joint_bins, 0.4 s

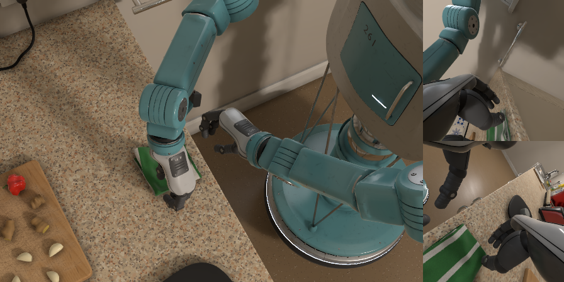R joints 82 1 -70 48 76 -72 -55, 602 5 946, 22 -25 -94, -3 96 -26, 28, tips 15 26 124, 21 68 125, 4 68 125. L joints 116 19 -137 107 128 14 -46, 477 -33 964, 36 -30 -89, -3 94 -33, 19, tips 15 -30 124, 21 -64 126, 4 -64 125. Torso joints 318. Camera 788 434 2094, -24 -37 -90, -88 47 4

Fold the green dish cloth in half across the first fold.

136 131 127 141 125 113 140 78 128 128 128 128 128 128 128 128 128 128 128 128 128 128 128 128 52 128 128 128 128 128 128 128 128 128 128
